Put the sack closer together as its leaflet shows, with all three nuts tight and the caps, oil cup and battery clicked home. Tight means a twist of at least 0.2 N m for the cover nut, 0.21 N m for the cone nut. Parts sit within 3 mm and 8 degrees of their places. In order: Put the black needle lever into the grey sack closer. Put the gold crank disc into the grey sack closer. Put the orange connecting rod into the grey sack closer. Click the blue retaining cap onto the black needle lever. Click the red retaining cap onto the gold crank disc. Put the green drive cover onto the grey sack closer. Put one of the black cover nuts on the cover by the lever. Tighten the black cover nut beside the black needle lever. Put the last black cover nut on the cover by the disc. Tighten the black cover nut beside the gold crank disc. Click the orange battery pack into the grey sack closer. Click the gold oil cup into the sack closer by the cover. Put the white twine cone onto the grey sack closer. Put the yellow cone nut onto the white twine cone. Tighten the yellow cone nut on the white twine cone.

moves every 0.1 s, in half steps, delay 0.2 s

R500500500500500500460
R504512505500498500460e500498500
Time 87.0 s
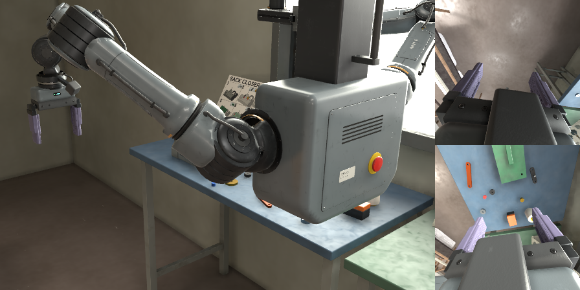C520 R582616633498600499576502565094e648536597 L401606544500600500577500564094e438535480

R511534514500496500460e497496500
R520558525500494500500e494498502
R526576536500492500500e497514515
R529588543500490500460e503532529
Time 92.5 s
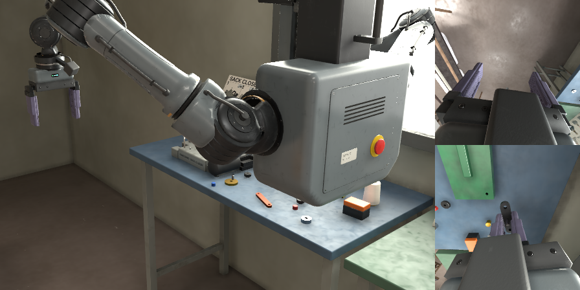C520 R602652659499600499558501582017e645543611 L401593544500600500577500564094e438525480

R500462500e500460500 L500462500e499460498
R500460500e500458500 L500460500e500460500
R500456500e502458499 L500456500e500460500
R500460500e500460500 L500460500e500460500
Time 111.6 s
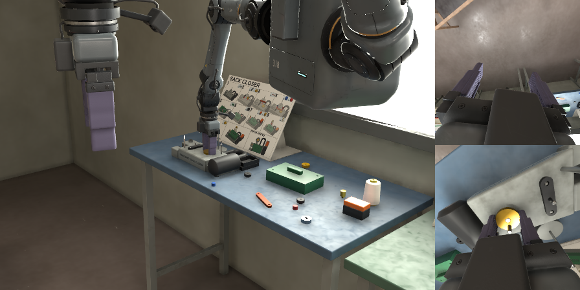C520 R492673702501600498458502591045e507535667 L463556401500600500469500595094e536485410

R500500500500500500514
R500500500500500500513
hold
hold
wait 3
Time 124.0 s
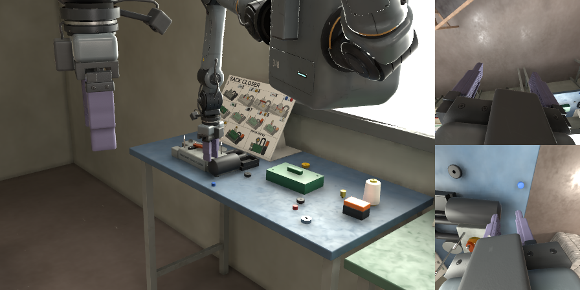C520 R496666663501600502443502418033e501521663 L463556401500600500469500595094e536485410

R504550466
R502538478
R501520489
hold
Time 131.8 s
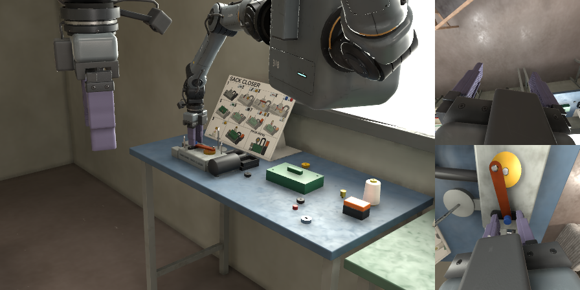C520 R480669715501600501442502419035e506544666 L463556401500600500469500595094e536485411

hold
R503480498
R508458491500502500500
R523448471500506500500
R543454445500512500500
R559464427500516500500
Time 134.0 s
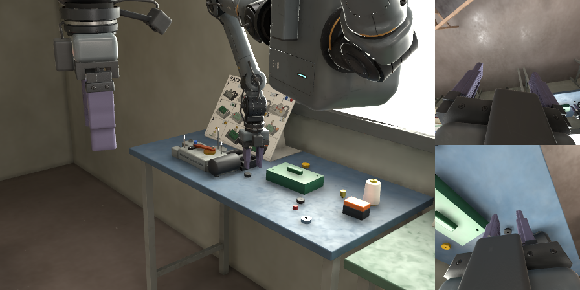C520 R533667645502600500404502473035e505529666 L463556401500600500469500595094e536485411

R567524418500522500500
R569522419500520500500
R563522422500520500500
R556522429500518500500
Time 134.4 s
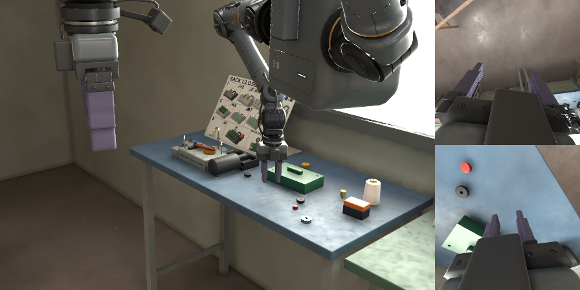C520 R547672627502600500400502491035e512546668 L463556401500600500469500595094e536485411

R548520438500514500500
R538516452500510500500
R528512465500508500500
R515508483
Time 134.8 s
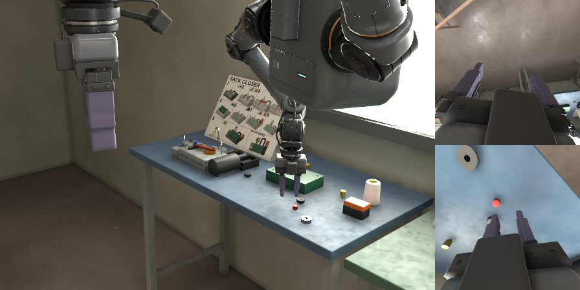C520 R559677611502600499400502505035e523564665 L463556401500600500469500595094e536485411

R503502495
hold
hold
R499514498
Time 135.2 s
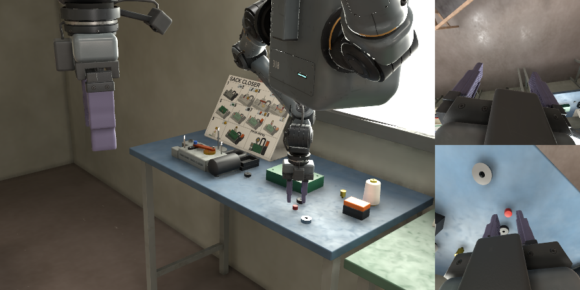C520 R563679606502600499400502508035e527570663 L463556401500600500469500595094e536485411

R499528498
R499530498
R501524502
R501514502
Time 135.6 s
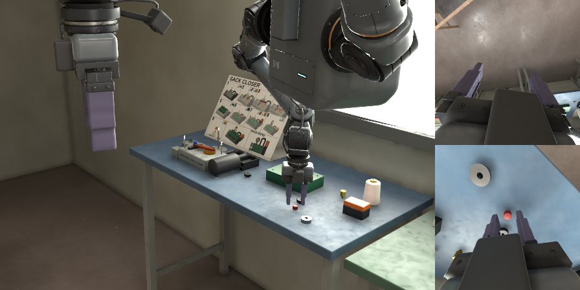C520 R563682606502600499400502508035e527571663 L463556401500600500469500595094e536485411

hold
hold
hold
R500500500500500500465
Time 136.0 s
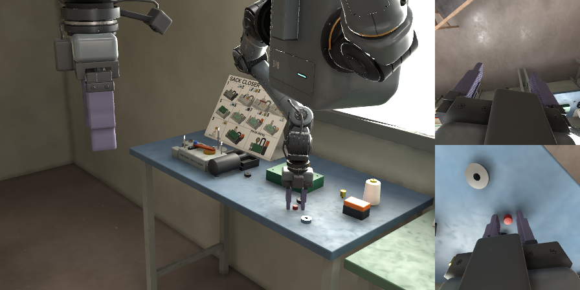C520 R563685606502600499400502508035e527573662 L463556401500600500469500595094e536485411

hold
hold
hold
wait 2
R500488500
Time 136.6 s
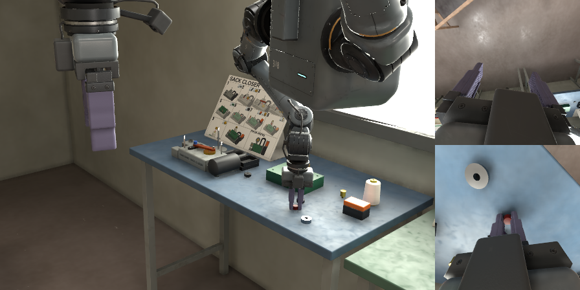C520 R563685606502600499400502508016e527573662 L463556401500600500469500595094e536485411

R500466500
R500450503
R500444503
R500454500
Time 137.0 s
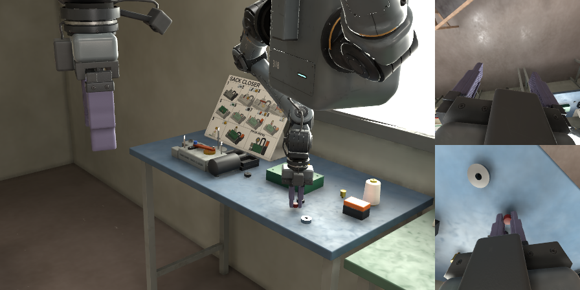C520 R563681606502600499400502508016e527571663 L463556401500600500469500595094e536485411

R500478500
hold
hold
hold
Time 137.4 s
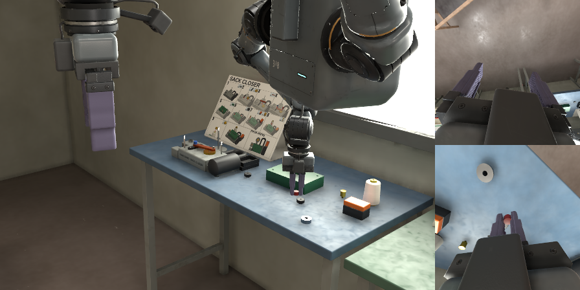C520 R563672606502600499400502508016e526567665 L463556401500600500469500595094e536485411

R490498516500498500500
R475494536500494500500
R455488556500490500500
R445486572500486500500
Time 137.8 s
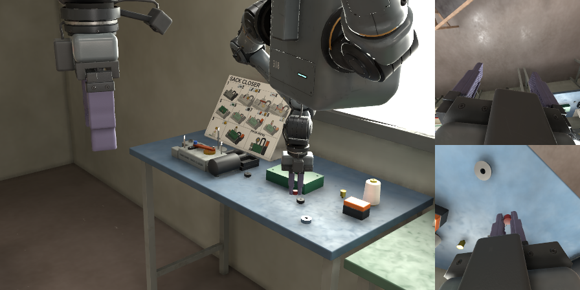C520 R561672608502600499400502507016e525565665 L463556401500600500469500595094e536485411

R443484582500484500500
R444484583500482500500
R443484582500482500500
R440482582500480500500
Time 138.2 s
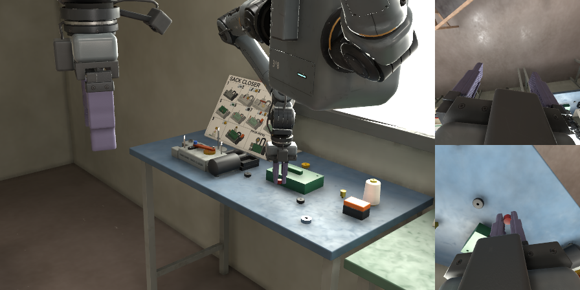C520 R550669625501600500400501496016e514549668 L463556401500600500469500595094e536485411

R438482583500480500500
R438482583500480500500
R441484580500478500500
R441484580500478500500
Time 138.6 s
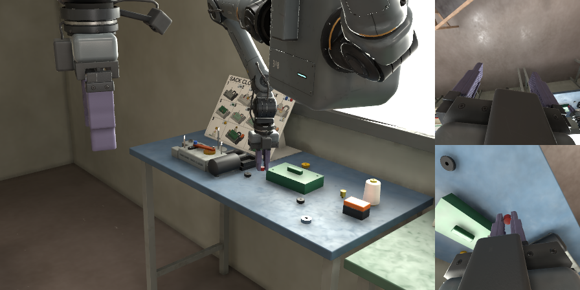C520 R537665643501600500402501481016e506532666 L463556401500600500469500595094e536485411

R443486582500480500500
R442486585500480500500
R444484583502478499500
R445482582500478500500
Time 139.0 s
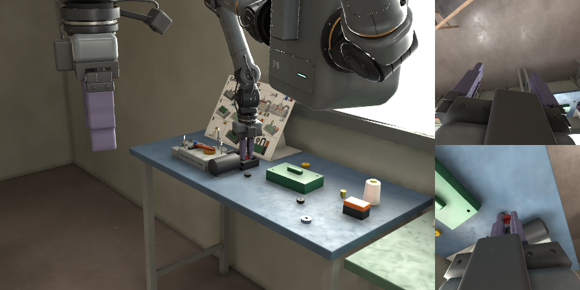C520 R525662661501600500406501466016e502521664 L463556401500600500469500595094e536485411

R444484583500480500500
R442486587500482500500
R441486583500482500500
R443490579500482500500
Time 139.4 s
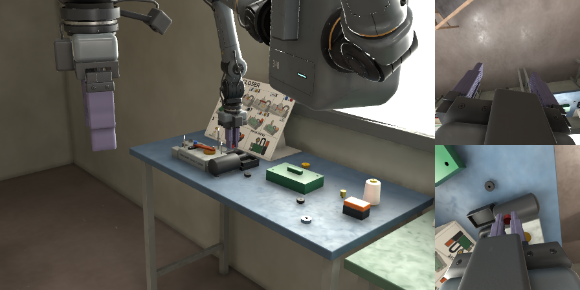C520 R513658680502600500413502451016e500517662 L463556401500600500469500595094e536485411

R450504568501484502500
R458518559501488502500
R470530542500490500500
R478532530502492499500
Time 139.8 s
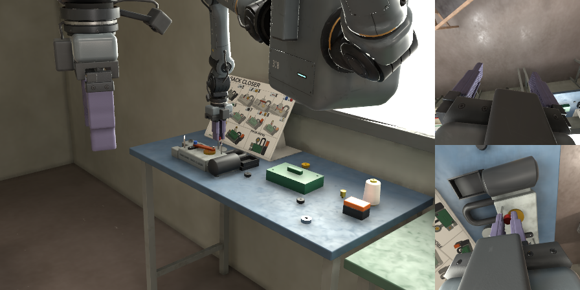C520 R501658696501600500420501440016e500519663 L463556401500600500469500595094e536485411

R488526514
R495518504
R500510500
R500504500
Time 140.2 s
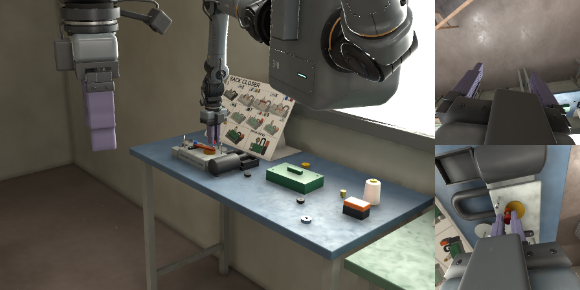C520 R497664702502600500422502437016e502527665 L463556401500600500469500595094e536485411

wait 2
R499502498
R499504498
R500508500
R500510500
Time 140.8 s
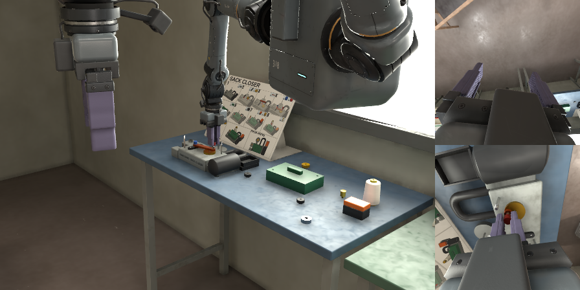C520 R497665702502600501422502437016e503528665 L463556401500600500469500595094e536485411

R500512500
R498512501
R500512500
R500514500
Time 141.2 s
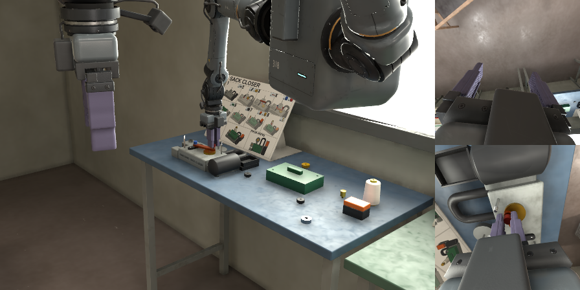C520 R497667702502600501422502437016e503530665 L463556401500600500469500595094e536485411

R500512500
R499514498
hold
hold
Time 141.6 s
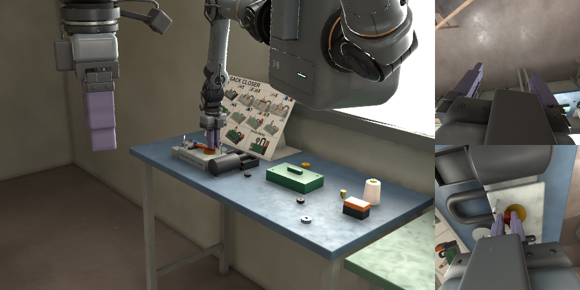C520 R497668702502600500422502437016e504532666 L463556401500600500469500595094e536485411

R500508497
R499504498
R499502498
hold
hold
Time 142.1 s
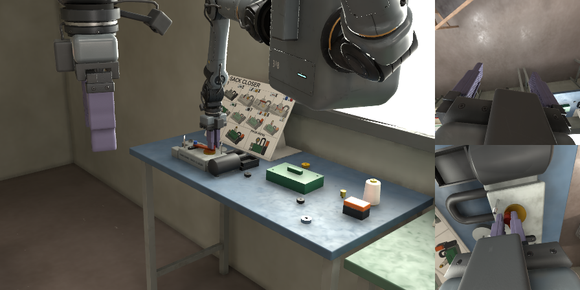C520 R497668702502600501422502437016e504532666 L463556401500600500469500595094e536485411

R499502498498500501520
hold
hold
hold
hold
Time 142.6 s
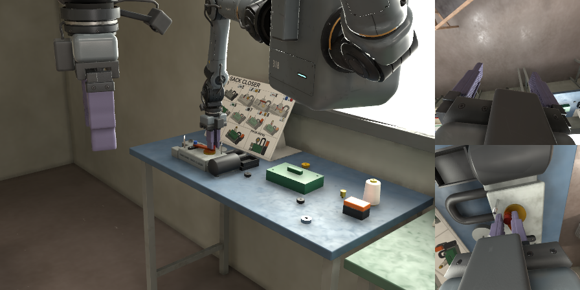C520 R497668702501600500422501437026e504532666 L463556401500600500469500595094e536485411

hold
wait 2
R503478500
R504454499
R509444498
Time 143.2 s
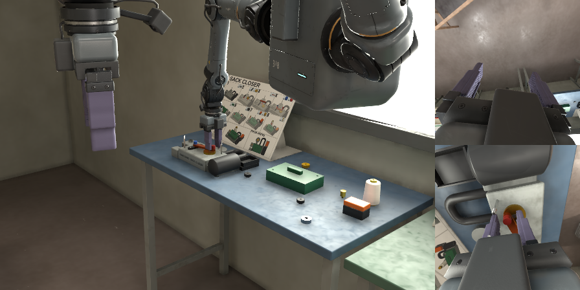C520 R497669702501600500422501437036e504532666 L463556401500600500469500595094e536485411

R524450488500500500500
R553470470500498500500
R578490453
R592504442500498500500
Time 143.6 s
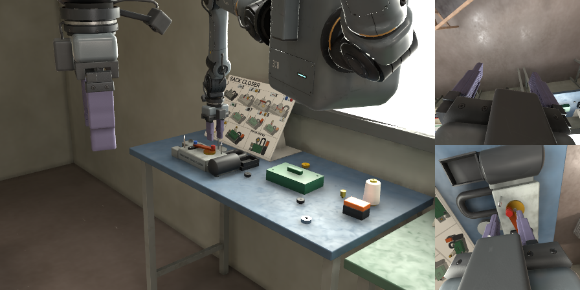C520 R500658701501600501422501437036e501522663 L463556401500600500469500595094e536485411

R592508442500498500500
R593514443499496498500
R592520445
R589520444500498500500
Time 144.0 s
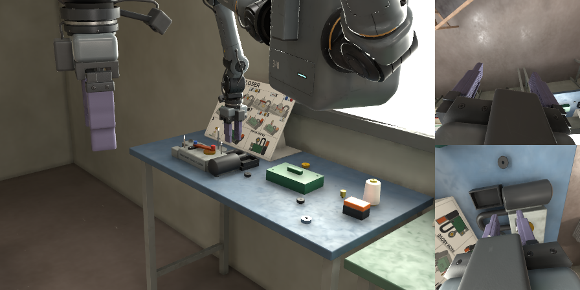C520 R518657689501600501424502436036e501519663 L463556401500600500469500595094e536485411

R589516444500496500500
R590516446
R590516449498498501500
R591516450498498501500
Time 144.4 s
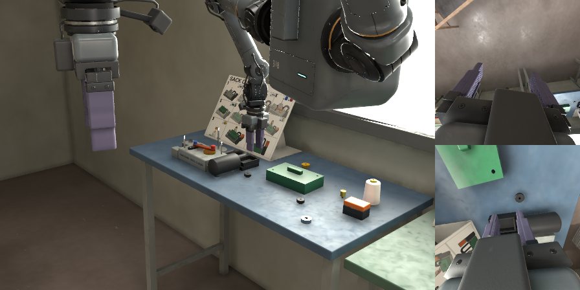C520 R538661676502600501425502434036e504525665 L463556401500600500469500595094e536485411

R591516450500496500500
R582514455
R570512462
R554510472
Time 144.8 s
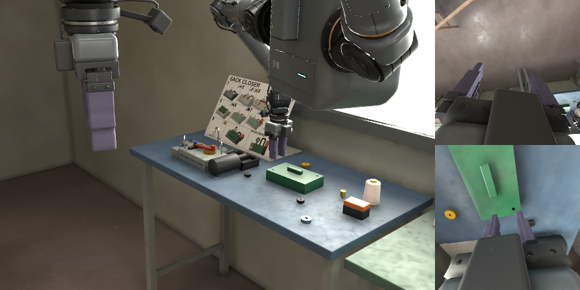C520 R558665665501600501427501432036e510537668 L463556401500600500469500595094e536485411

R539508479500498500500
R522504490
R507502497
hold
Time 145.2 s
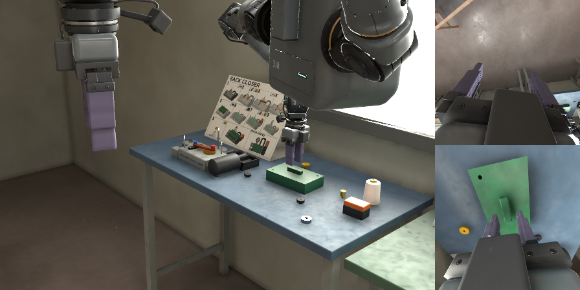C520 R570667658501600501427502431036e516546669 L463556401500600500469500595094e536485411

hold
R497520500
R496536501500502500500
R497538500
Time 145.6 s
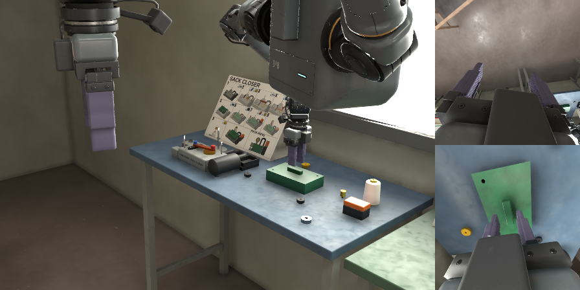C520 R571667658502600501428502431036e517547669 L463556401500600500469500595094e536485411

R500530500
R500518500
hold
hold
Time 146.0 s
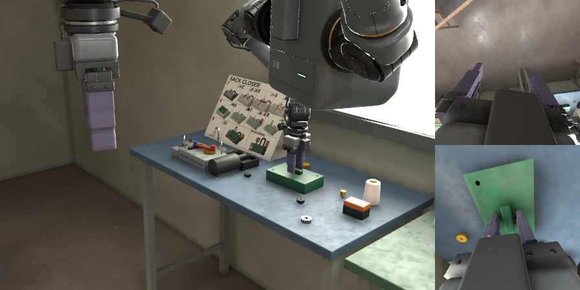C520 R571675658501600501427501432036e519551668 L463556401500600500469500595094e536485411

R498498501500500500464
hold
R500500500
hold
hold
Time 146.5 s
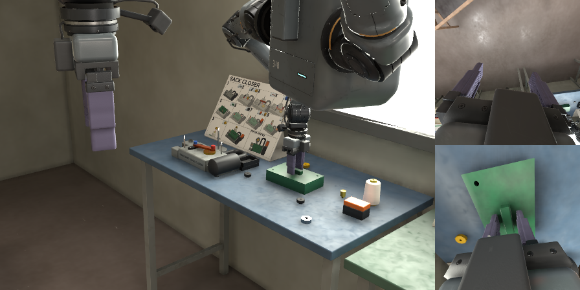C520 R570675658502600501427502432036e519551668 L463556401500600500469500595094e536485411

hold
R500496500
R499478498
R500456500
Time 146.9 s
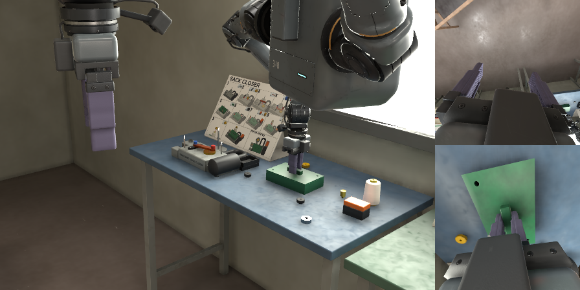C520 R570675658502600501427502432018e519552668 L463556401500600500469500595094e536485411

R498442501
R499440498
R500462497
hold
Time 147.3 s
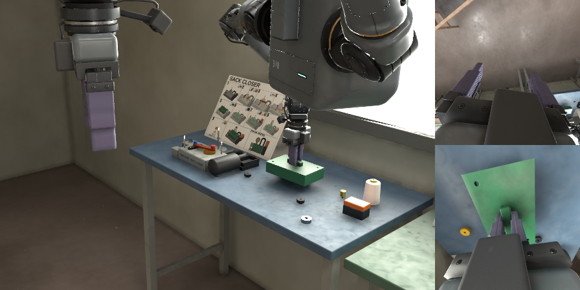C520 R570665658502600501427502432018e516546669 L463556401500600500469500595094e536485411

hold
hold
R483490511
R463482522
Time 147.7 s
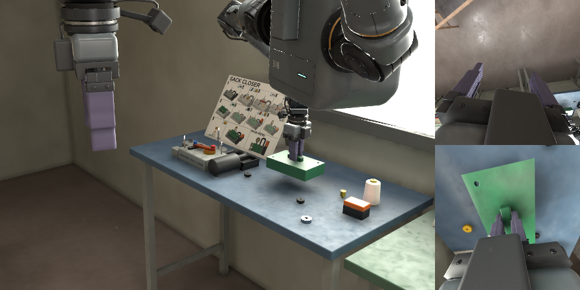C520 R570663657502600501427502432018e515544669 L463556401500600500469500595094e536485411

R441474535
R427470540500502500500
R419466547
R417464546500502500500
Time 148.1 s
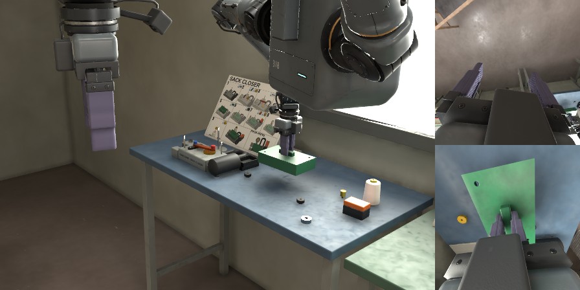C520 R561658663502600501427502432018e510537668 L463556401500600500469500595094e536485411

R416460549500502500500
R413460549500502500500
R415464548500502500500
R414468546500502500500
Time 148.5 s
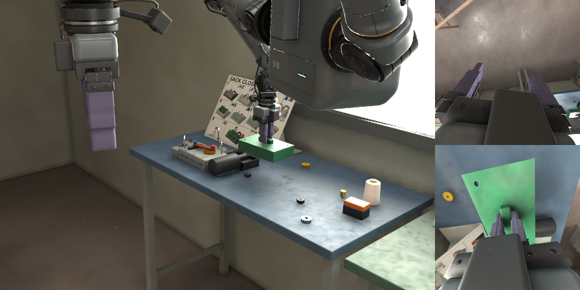C520 R543650673502600501426502433018e501522663 L463556401500600500469500595094e536485411

R411478548501504502500
R408490551
R410496551500502500500
R410496551500502500500
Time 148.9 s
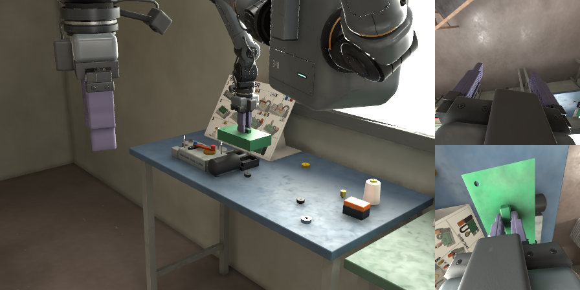C520 R523645684501600501424501435018e496511658 L463556401500600500469500595094e536485411

R408496551
R406498552501502502500
R409500553
R416506549500502500500
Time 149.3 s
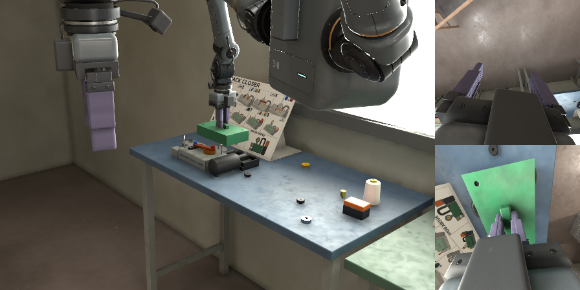C520 R503645696501600500423501436018e495509657 L463556401500600500469500595094e536485411

R441520535
R467536519
R488546507
R495544504
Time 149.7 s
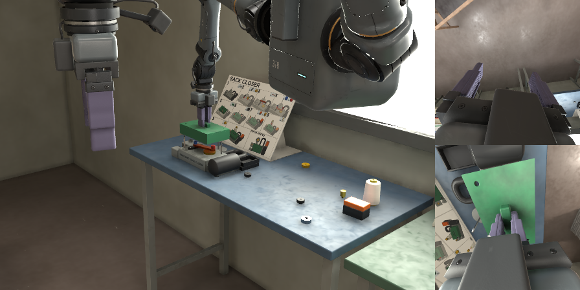C520 R488648705502600500422501437018e496515660 L463556401500600500469500595094e536485411

R500532503
R500518500
R499508498
R500504500
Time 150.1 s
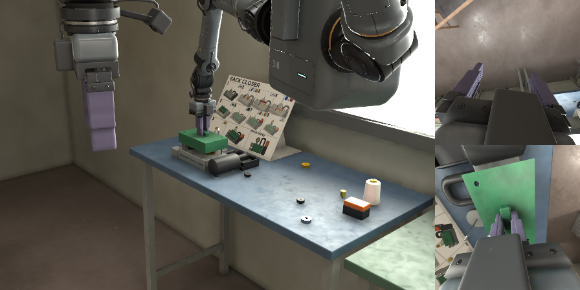C520 R487656706501600500423501437018e498523662 L463556401500600500469500595094e536485411

hold
R502498499500502500500
R500498500
hold
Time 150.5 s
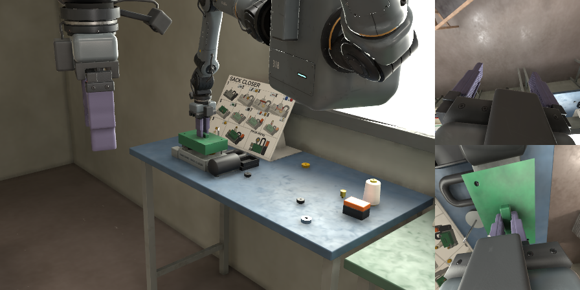C520 R487657705501600500422501437018e499525663 L463556401500600500469500595094e536485411

hold
R502500499
R502502499
R503504500
R501508502
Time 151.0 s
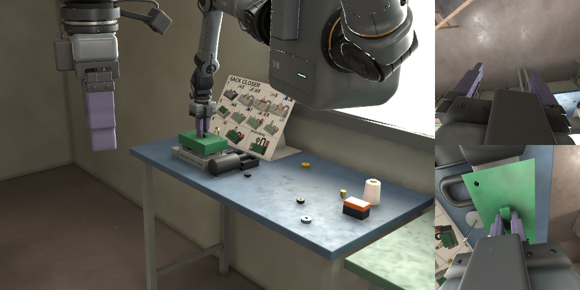C520 R487658705501600501422501437018e499525663 L463556401500600500469500595094e536485411

R500510500
R498514501
R500520500
R500528497
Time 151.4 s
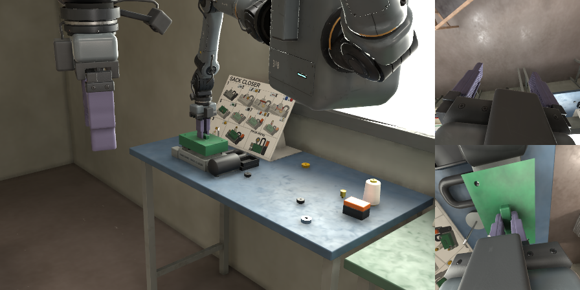C520 R487659705501600500422501437018e499526663 L463556401500600500469500595094e536485411

R503518498
R503508498
hold
hold
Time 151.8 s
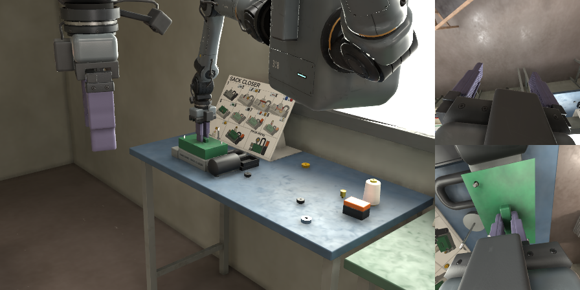C520 R487662706501600501422501437018e500529664 L463556401500600500469500595094e536485411

R503506498500500500527
hold
hold
hold
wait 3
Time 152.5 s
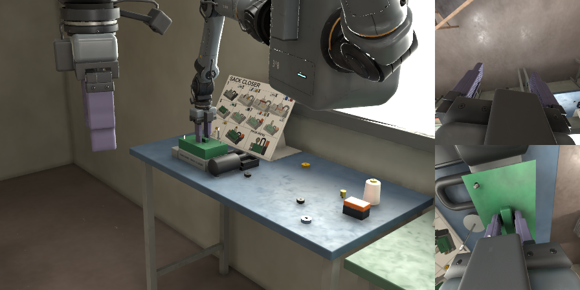C520 R487663705501600501422501437038e500529664 L463556401500600500469500595094e536485411

hold
hold
hold
R500480500
R503460498
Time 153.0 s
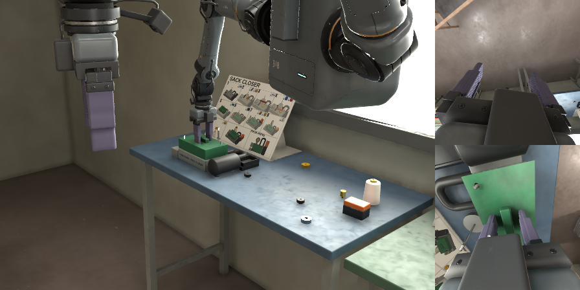C520 R487663705501600501422501437045e501529664 L463556401500600500469500595094e536485411

R517456486500502500500
R537464470499504498500
R562482453499506498500
R575498443500510500500
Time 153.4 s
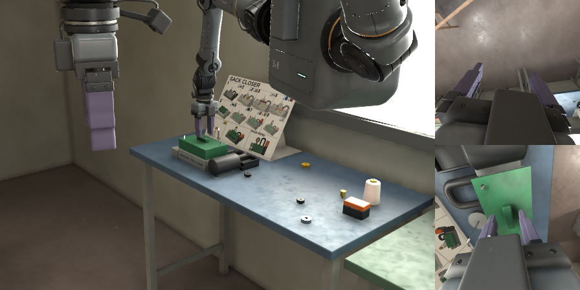C520 R490655703501600501422501438045e498523662 L463556401500600500469500595094e536485411

R581514435500512500500
R580526436500512500500
R575536440500512500500
R573542441500512500500
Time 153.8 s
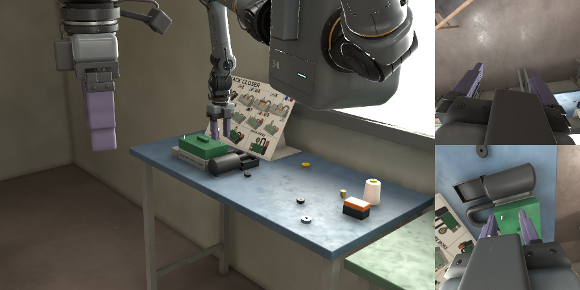C520 R506656690502600501417502444045e497517661 L463556401500600500469500595094e536485411

R567546443498512501500
R562548450499510498500
R550554460499510498500
R534558473500508500500
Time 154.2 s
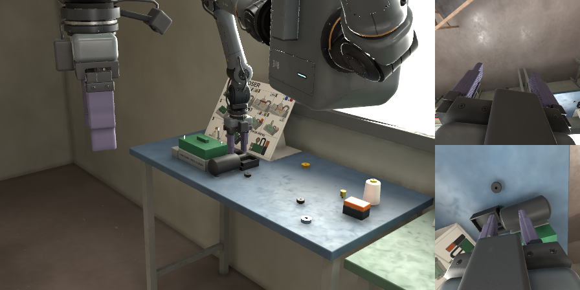C520 R521665678501600500412501452045e501523663 L463556401500600500469500595094e536485411

R522552483500506500500
R513538487
R505520493
hold
